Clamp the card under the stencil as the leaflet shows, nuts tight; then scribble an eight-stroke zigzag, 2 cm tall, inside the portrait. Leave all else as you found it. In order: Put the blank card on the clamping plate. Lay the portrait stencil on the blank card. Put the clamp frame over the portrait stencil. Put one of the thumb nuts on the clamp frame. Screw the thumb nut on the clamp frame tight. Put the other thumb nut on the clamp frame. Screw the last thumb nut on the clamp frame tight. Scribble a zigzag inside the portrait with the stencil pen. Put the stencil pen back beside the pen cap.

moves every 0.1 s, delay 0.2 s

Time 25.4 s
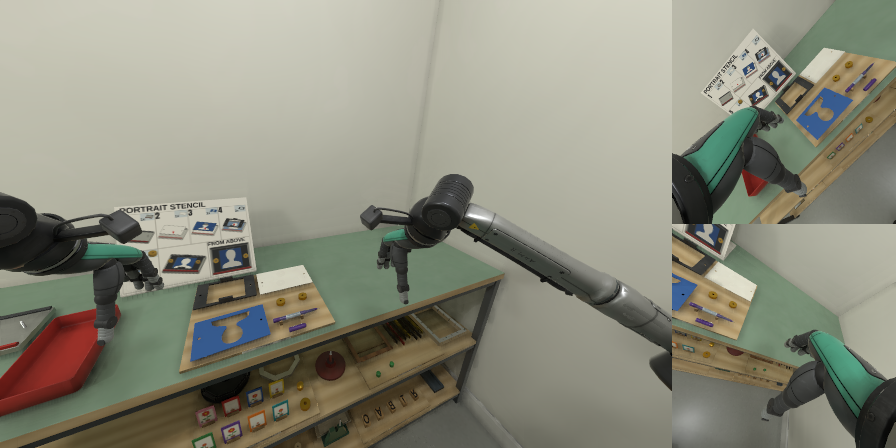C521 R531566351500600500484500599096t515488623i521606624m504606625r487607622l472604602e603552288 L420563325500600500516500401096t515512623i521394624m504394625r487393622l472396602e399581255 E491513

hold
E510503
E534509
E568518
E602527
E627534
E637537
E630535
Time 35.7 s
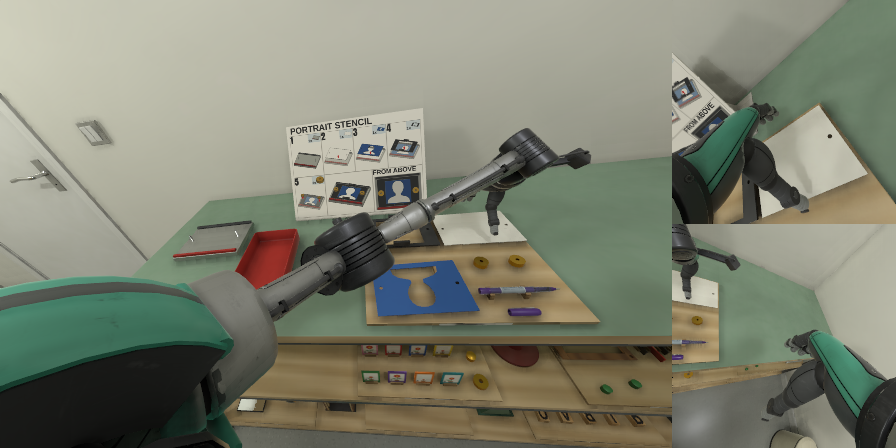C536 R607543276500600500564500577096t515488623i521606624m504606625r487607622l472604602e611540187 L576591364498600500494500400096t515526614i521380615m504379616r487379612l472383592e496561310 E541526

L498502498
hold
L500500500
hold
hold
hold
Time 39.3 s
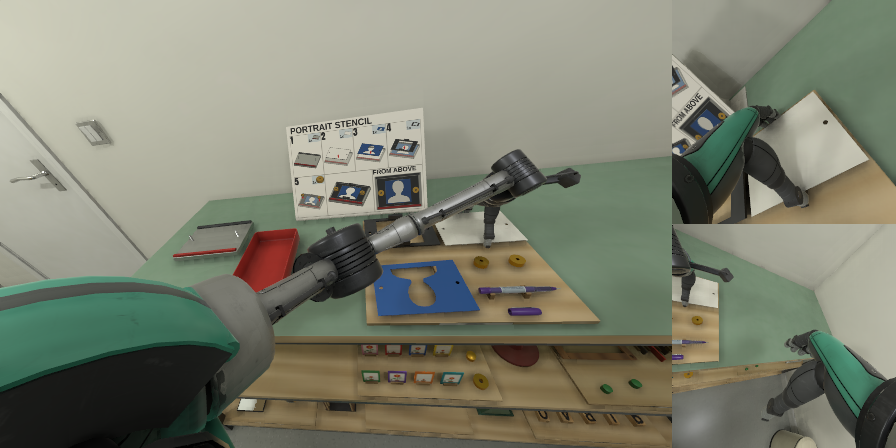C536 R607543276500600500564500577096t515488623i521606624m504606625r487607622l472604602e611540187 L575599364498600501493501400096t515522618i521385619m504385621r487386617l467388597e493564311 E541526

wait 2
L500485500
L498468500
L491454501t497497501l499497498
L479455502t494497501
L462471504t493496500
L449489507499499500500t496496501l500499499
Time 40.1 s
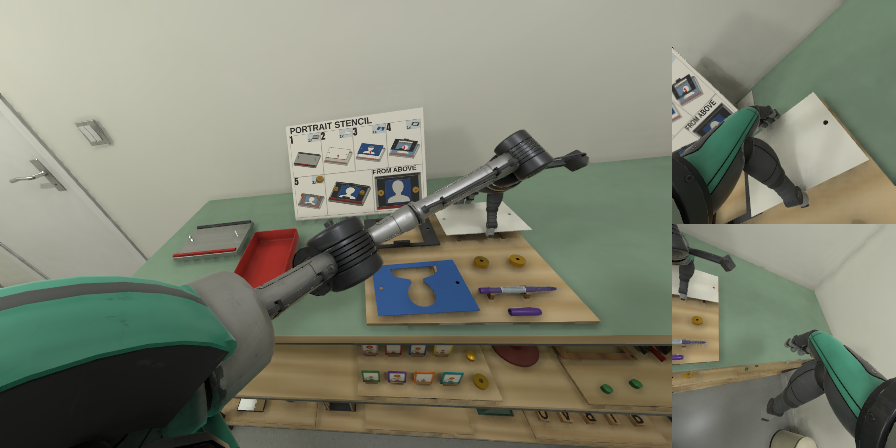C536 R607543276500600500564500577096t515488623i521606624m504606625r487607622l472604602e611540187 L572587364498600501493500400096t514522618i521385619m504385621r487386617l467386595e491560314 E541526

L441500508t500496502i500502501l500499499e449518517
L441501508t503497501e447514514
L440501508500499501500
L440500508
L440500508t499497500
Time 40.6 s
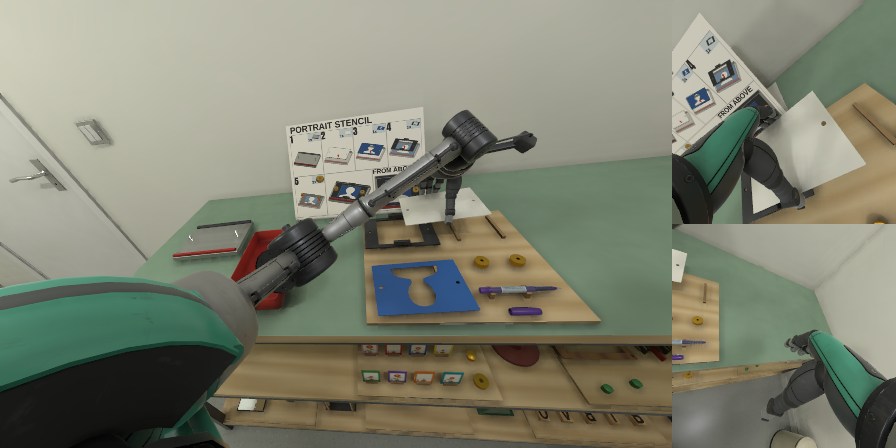C536 R607543276500600500564500577096t515488623i521606624m504606625r487607622l472604602e611540187 L544581368499600501494501400096t512521617i521385619m504385621r487387618l466385595e467568321 E541526

L441500509t497498501i500504502m500503501
L441500510499499501500t497498500
L441499509
L441500509500499500500t502499500i500501500e445491492
L502499499500500500500i500499500e502500500
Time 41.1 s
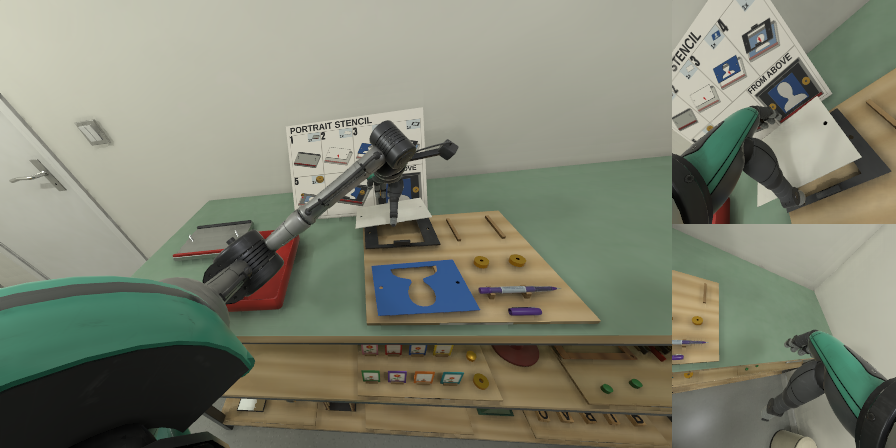C536 R607543276500600500564500577096t515488623i521606624m504606625r487607622l472604602e611540187 L514581372498600500496500400096t510519618i521388621m504387622r487388618l466385594e441570320 E541526

L526499496i500499499
Lm500499500
hold
hold
hold
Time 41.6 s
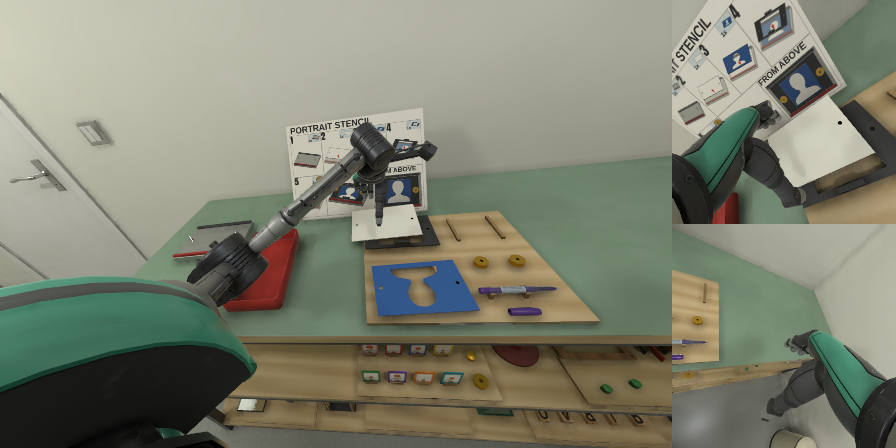C536 R608543276500600500564500577096t515488623i521606624m504606625r487607622l472604602e611540187 L515582372498600500496500400096t513519618i521388620m504387622r487388618l466385594e441570320 E541526

hold
hold
hold
L504506501504501500500t502504499i500495497m500495496r500494496l505500500
L508511502508502499500t502506498i500493496m500494496r500492495l505498498
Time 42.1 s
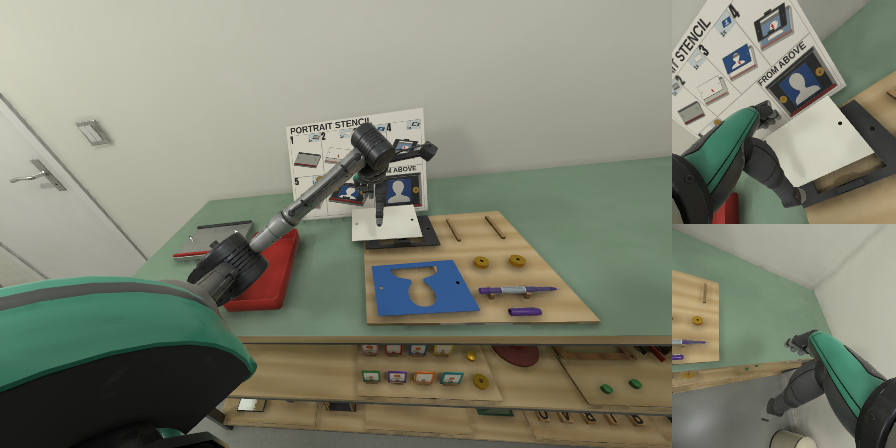C536 R608543276500600500564500577096t515488623i521606624m504606625r487607622l472604602e611540187 L515582372498600500496500400096t513519618i521388620m504387622r487388618l466385594e441570320 E541526

L511516502510502499500t502506497m500495496
L510515503509502499500t501504498
L507514502506501500500m500499499
L504511503
L502508501
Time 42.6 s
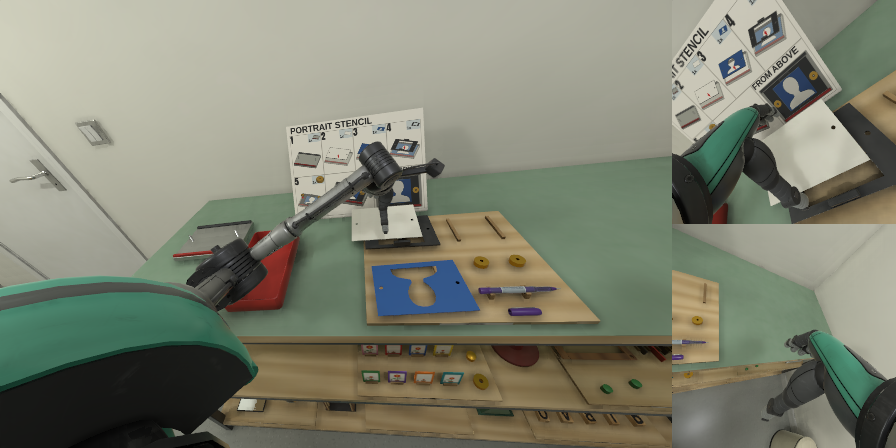C536 R608543276500600500564500577096t515488623i521606624m504606625r487607622l472604602e611540187 L519588374499599514493514401096t515525615i521381616m504381617r487380613l471383592e440573318 E541526

L500504501
L500501500
hold
hold
hold
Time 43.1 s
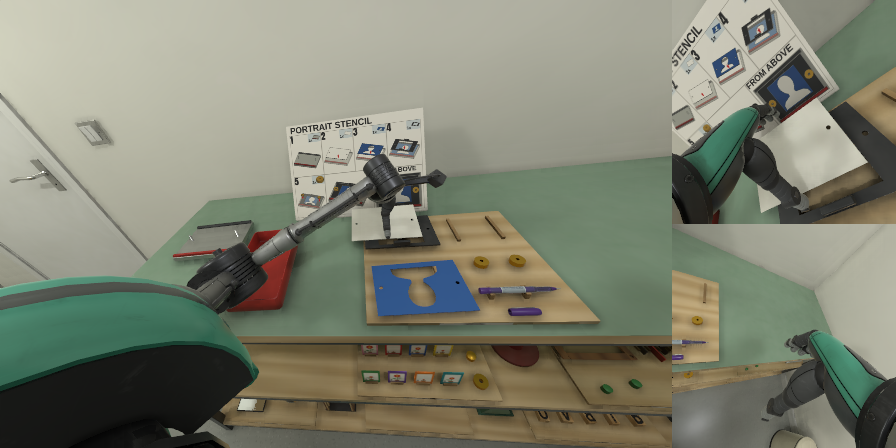C536 R607543276500600500564500577096t515488623i521606624m504606625r487607622l472604602e611540187 L520591374499599514493514401096t515525615i521381616m504380617r487380613l471383592e440574318 E541526

hold
L499505501
L498510502
L498512503
L499510502
L500507501
L500504500
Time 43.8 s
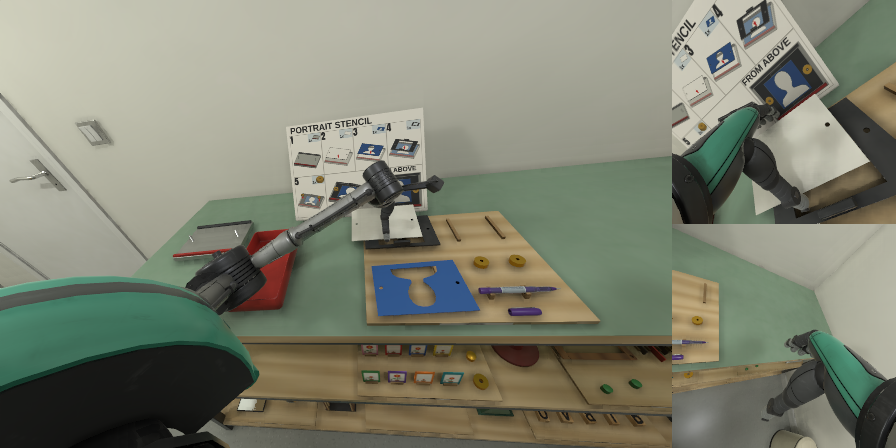C536 R607543276500600500564500577096t515488623i521606624m504606625r487607622l472604602e611540187 L519595375499599514493514401096t515525615i521381616m504380617r487380613l471383592e439575317 E541526

hold
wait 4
Lt500496502i500505503m500505503r500505503l500505504
Li500502501m500501500
Lt500494503i500504502m500501501r500504503
Lt500500501m500502502
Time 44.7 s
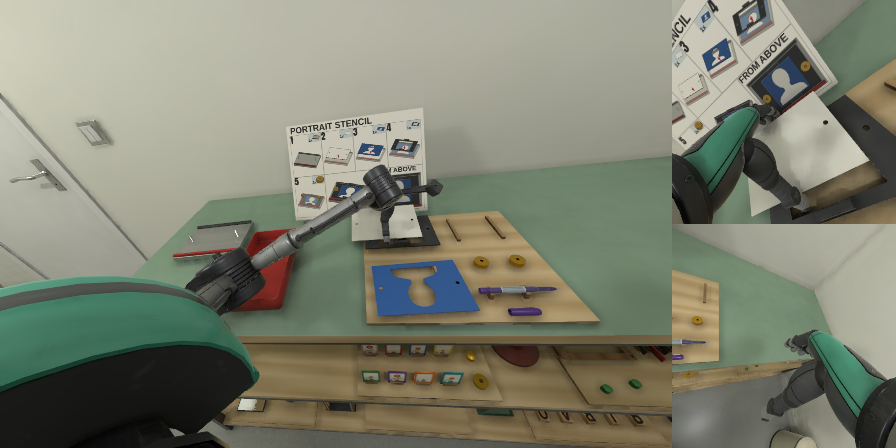C536 R607543276500600500564500577096t515488623i521606624m504606625r487607622l472604602e611540187 L519596375499599514493514401096t515524616i521383617m504382618r487382615l472386595e439575317 E541526

Lt500499500m500501501r500504503l500503502
Lt500496502i500503502m500502501
Lt500494502
Lt500492503i500504502m500502501r500502501l500502502
Li500505502m500503501l500502502
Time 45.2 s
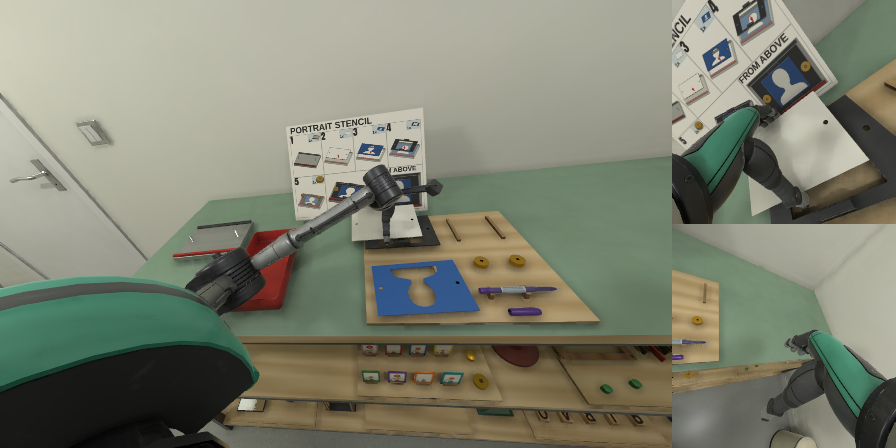C536 R607543276500600500564500577096t515488623i521606624m504606625r487607622l472604602e611540187 L519596375499599514493514401096t515523617i521385619m504384619r487386618l471390598e439575317 E541526

hold
Lt499493503r500503501
hold
Lt499494502
Li500504502l500501500
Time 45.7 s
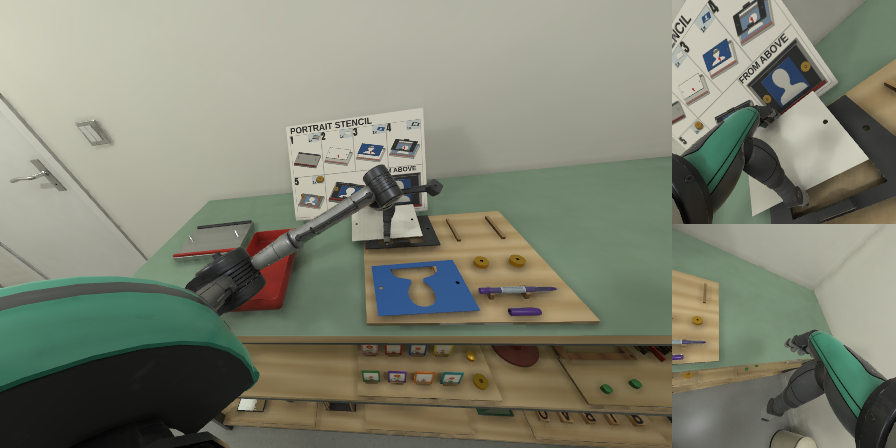C536 R607543276500600500564500577096t515488623i521606624m504606625r487607622l472604602e611540187 L519596375499599514493514401096t515522618i521385619m504385620r487386618l472393600e439575317 E541526

Lt500496502i500503502m500501501r501502500
Lt499497501i500503501
Lr501502500
Lr500501501l497497498
Lr500502501
Ll497497498
Ll498497498
Ll499497498
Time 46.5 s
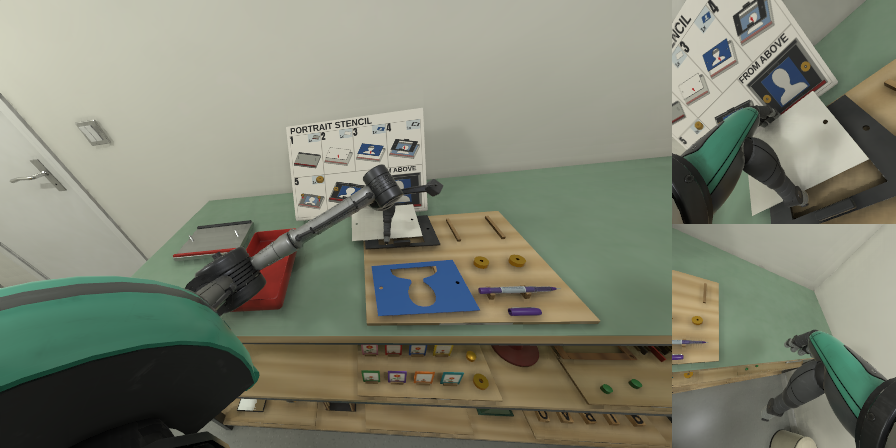C536 R607543276500600500564500577096t515488623i521606624m504606625r487607622l472604602e611540187 L519596375499599514493514401096t515521618i521385618m504385620r488385617l468390598e439575317 E541526

Ll499497498
Lt500497501m500501500l499497498
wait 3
L500485499
L497470499
L483462501
L466468503499499500500e475483503
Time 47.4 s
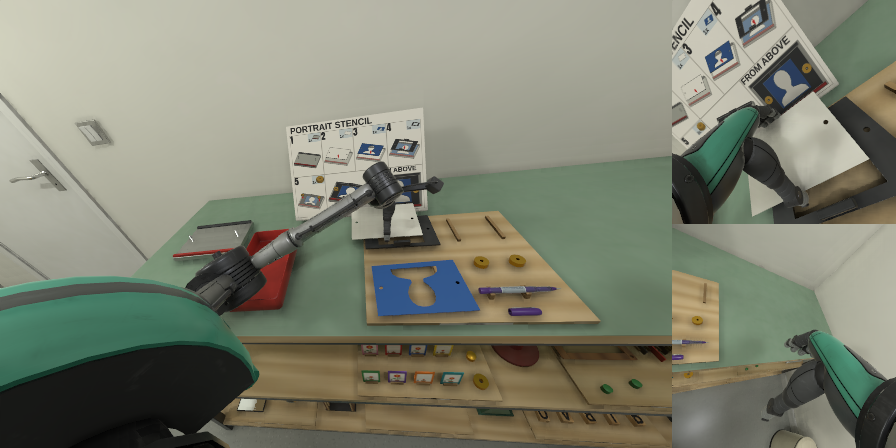C536 R608543276500600500564500577096t515488623i521606624m504606625r487607622l472604602e611540187 L518588375499599514493514401096t516522618i521385619m504385620r488386617l467386595e440574318 E541526

L452480506498499500500l499498498
L445492507498499500500
L512503498500500500500l499498498
Ll500499499
hold
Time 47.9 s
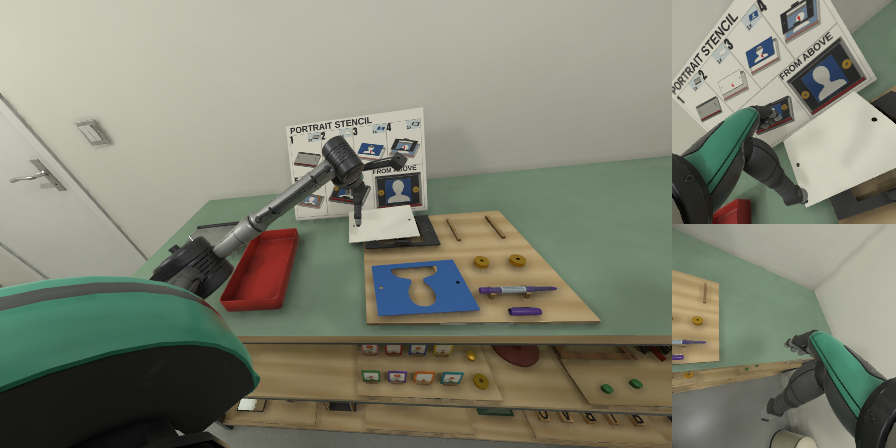C536 R607542276500600500564500577096t515488623i521606624m504606625r487607622l472604602e611540188 L502582377500599513495513401096t515519619i521388620m504385620r488387618l466384593e427568317 E541526

hold
hold
L504504499497500496500t500505498i500494497m500495497r500493496l506500500
L512510499494500492500t501508496i500493496m500494496r500492495
L515514499492500490500m500495497
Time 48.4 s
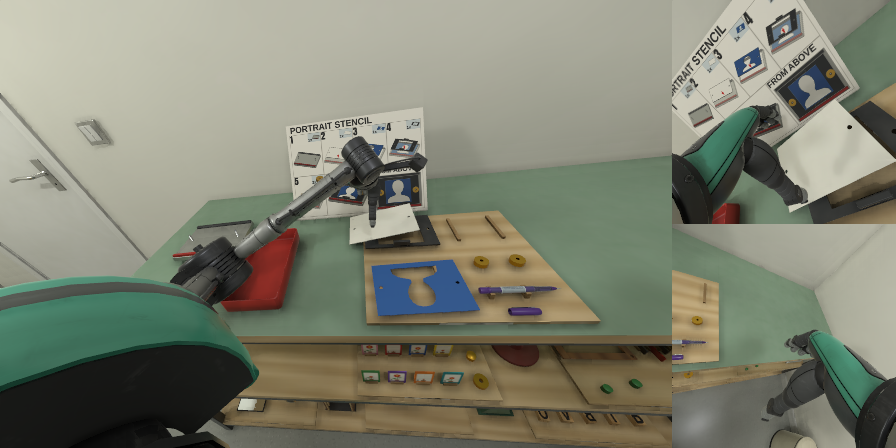C536 R607542276500600500564500577096t515488623i521606624m504606625r487607622l472604602e611540187 L511583376501599512494512401096t515519619i521387619m504385620r488386618l467383593e434570318 E541526

L513514499492500491500t499503498i500497498l501500500
L509513498495500494500t499501499
L505512498
L503508499
L501504500
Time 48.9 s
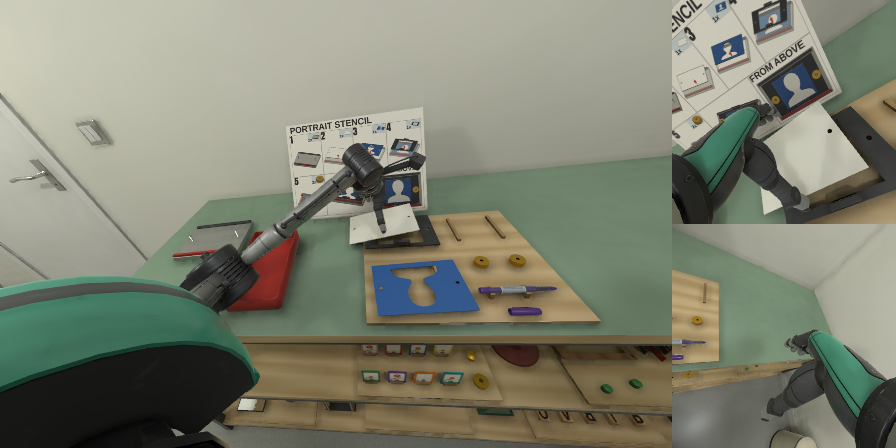C536 R607543276500600500564500577096t515488623i521606624m504606625r487607622l472604602e611540187 L517590375513599502495503400096t515526615i521381616m504380617r488379613l471383593e436574316 E541526

L500502500
L500501500
hold
hold
hold
L498503499499500499500
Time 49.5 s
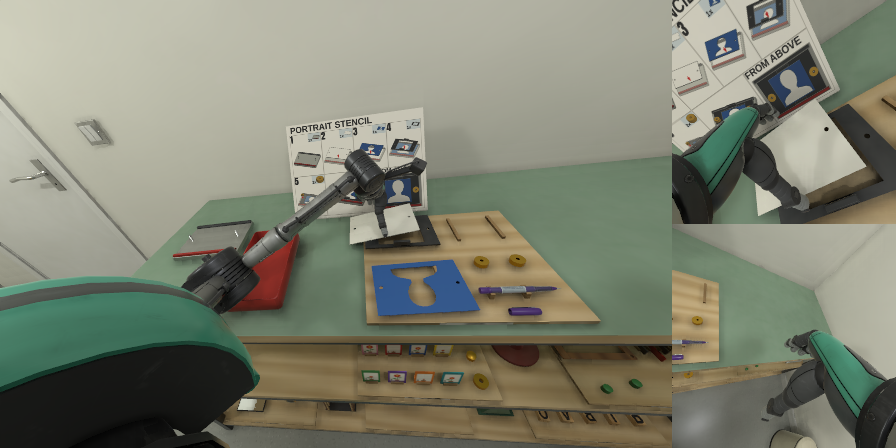C536 R607543276500600500564500577096t515488623i521606624m504606625r487607622l472604602e611540187 L518591375513599502495503400096t515526615i521381616m504380617r488379613l471383593e436575316 E541526

L497506499498500498500
L497508499498500498500
L498507499499501498500
L500507499
L501507499
L501506500
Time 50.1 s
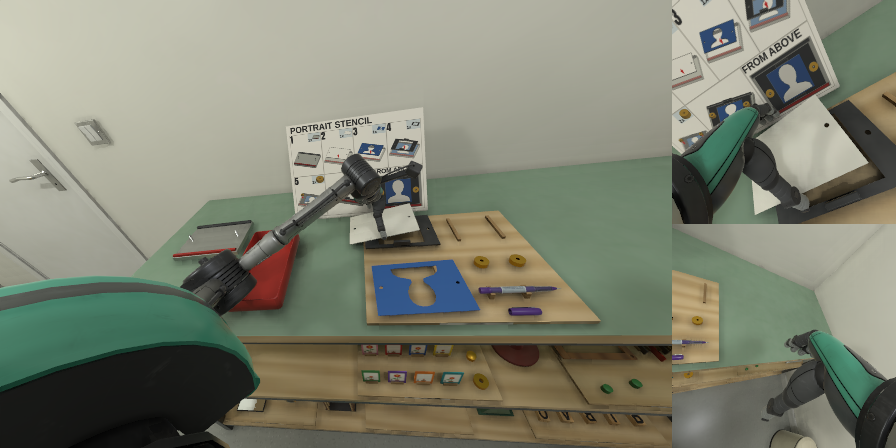C536 R607543276500600500564500577096t515488623i521606624m504606625r487607622l472604602e611540187 L517594374516599500494501400096t515526615i521381616m504380617r488379613l471383593e434576315 E541526

hold
hold
L500500499
hold
hold
hold
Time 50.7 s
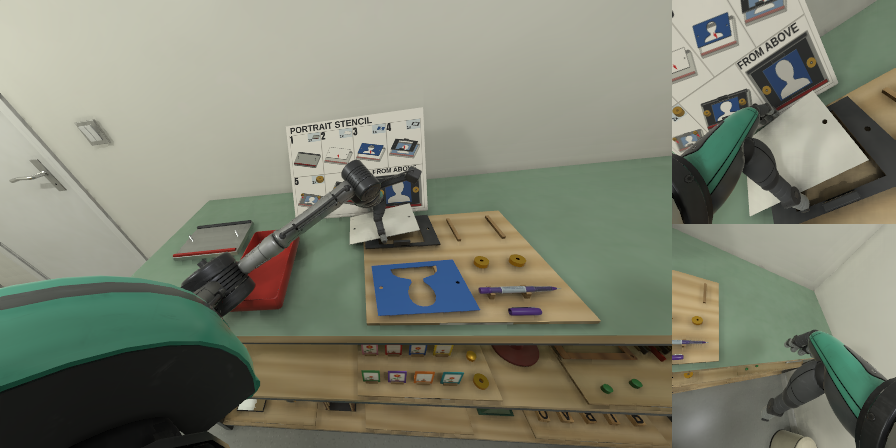C536 R607543276500600500564500577096t515488623i521606624m504606625r487607622l472604602e611540187 L517597374516599500494501400096t515526615i521381616m504380617r488379613l471383593e434576314 E541526

L500500500t500496503i500505504m500505504r500505504l500504504
L500501500t500495503
Li500506504m500506504r500506504l500504504
Li500503501m500501500r500505502l500504503
Lt500497501i500504502m500501500r500506503l500505504
R500500500 Lt500493502i500506502m500502499r500502501
Lt500490503i500506502m500503500
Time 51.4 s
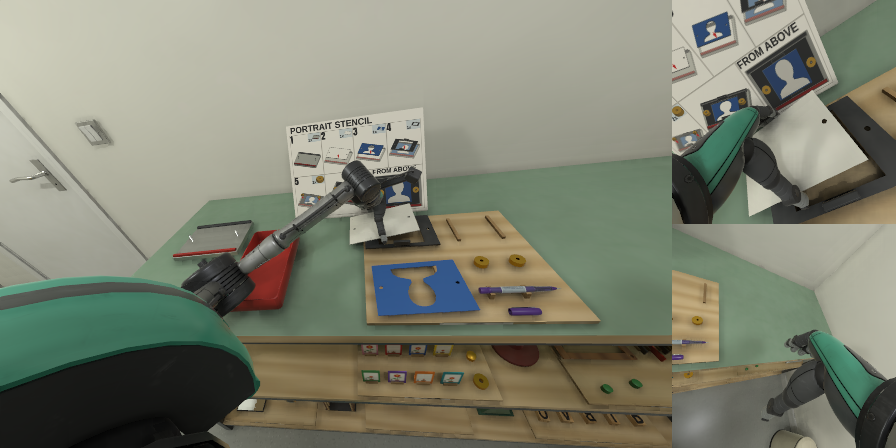C536 R607543276500600500564500577096t515488623i521606624m504606625r487607622l472604602e611540187 L517597374516599500494501400096t515524617i521384619m504385621r488385617l472390599e434577314 E541526

Lt499492503i500507502m500502500r500503501
Li500507503
Lt498494502
Lm500502501
hold
hold
Lt499495502i500505502l497499499
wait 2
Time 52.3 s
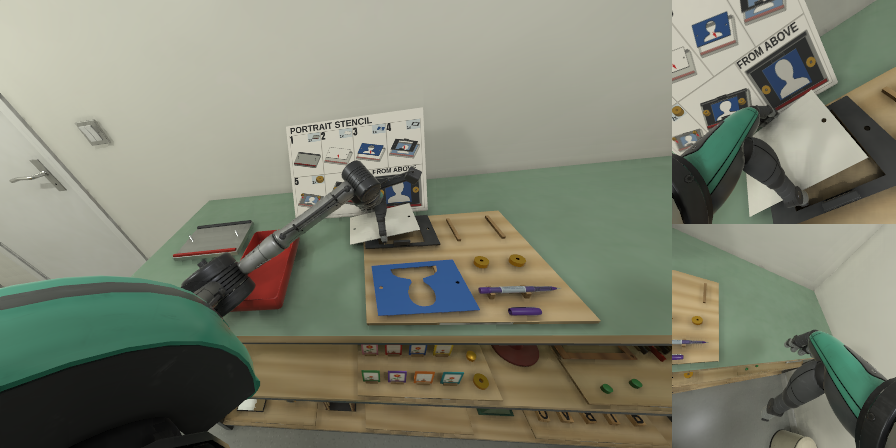C536 R607543276500600500564500577096t515488623i521606624m504606625r487607622l472604602e611540187 L517597374516599500494501400096t516521618i521384618m504386620r488385618l471392600e434576314 E541526

Ll499498499
Ll499498499
Li500504502
Ll499498499
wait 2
L500496500
L500491500
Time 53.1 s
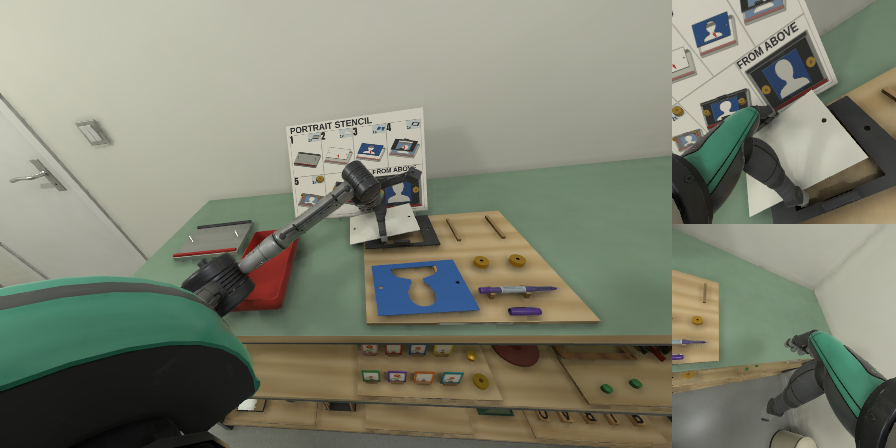C536 R607543276500600500564500577096t515488623i521606624m504606625r487607622l472604602e611540187 L517597374516599500494501400096t516521618i521384618m504386621r488385618l468392600e434576315 E541526

L499486499500500501500
L497484498500499503500
L496484497500499506500
L496486496500499508500
L496489496501500509500
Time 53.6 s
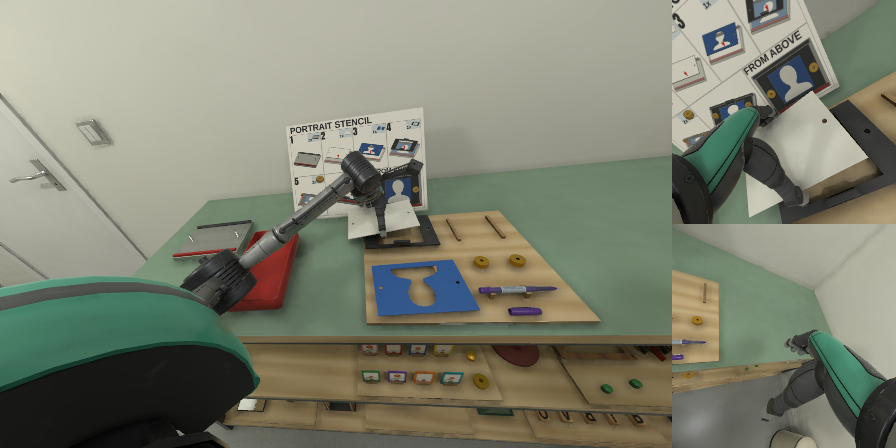C536 R607543276500600500564500577096t515488623i521606624m504606625r487607622l472604602e611540187 L516591373512599500495500400096t516521618i521384618m504386621r487385618l468392600e436574316 E541526

L495491496501500508500
L496492497500500506500
L496493499500499505500
L498496500
L499499500500500501500
